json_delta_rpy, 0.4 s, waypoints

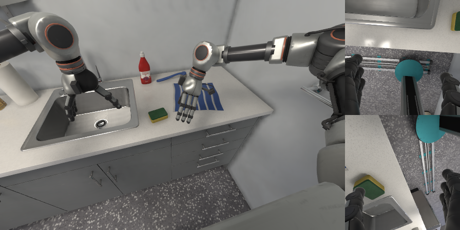R 539 -180 283, -12 38 -92, -95 21 22, 126, tips 0 -75 145, 23 74 147, 0 74 147, -23 74 147. L 540 143 362, 0 0 -100, 0 -100 0, 126, tips 0 76 145, 23 -74 147, 0 -74 147, -23 -74 147. Base. Camera 128 -22 683, 68 -19 -71, -27 -96 0

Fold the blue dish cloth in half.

{"right": {"position": {"x": 34.0, "y": -47.0, "z": 43.3}, "rotation": {"roll": -22.6, "pitch": -6.9, "yaw": 12.3}}, "left": {"position": {"x": -0.1, "y": -0.2, "z": 0.1}}}
